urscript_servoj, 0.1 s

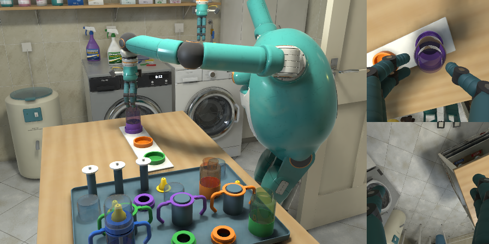R joints 0 136 38 107 138 -92 -51, 336 -284 338, 0 0 -100, 0 100 0, 126, tips 0 -75 146, 12 74 147, -12 74 147. L joints 102 41 -76 60 -83 92 -49, 598 140 137, 0 0 -100, 0 -100 0, 53, tips 0 36 146, 12 -34 147, -12 -34 147. Torso joints 469. Base. Camera 300 1451 580, 7 -93 -37, -100 -7 0
servoj([-0.0072, 2.3706, 0.6697, 1.8655, 2.4112, -1.6090, -0.8923]) # right
rq_move(0) # right
set_thumb([0.000, -0.075, 0.146]) # right
set_index([0.012, 0.074, 0.147]) # right
set_middle([-0.012, 0.074, 0.147]) # right
servoj([1.7864, 0.7105, -1.3347, 1.0477, -1.4554, 1.6032, -0.8548]) # left
rq_move(148) # left
set_thumb([0.000, 0.036, 0.146]) # left
set_index([0.012, -0.034, 0.147]) # left
set_middle([-0.012, -0.034, 0.147]) # left
set_torso([0.469])
set_base([0.000, 0.000, 0.0000])

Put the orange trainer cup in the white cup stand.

servoj([-0.0071, 2.3728, 0.6707, 1.8660, 2.4126, -1.6082, -0.8908]) # right
servoj([1.7770, 0.8313, -1.3180, 1.2028, -1.4395, 1.6192, -0.8170]) # left
rq_move(144) # left
set_thumb([0.000, 0.037, 0.146]) # left
set_index([0.012, -0.036, 0.147]) # left
set_middle([-0.012, -0.036, 0.147]) # left
set_base([0.000, 0.000, 0.0002])
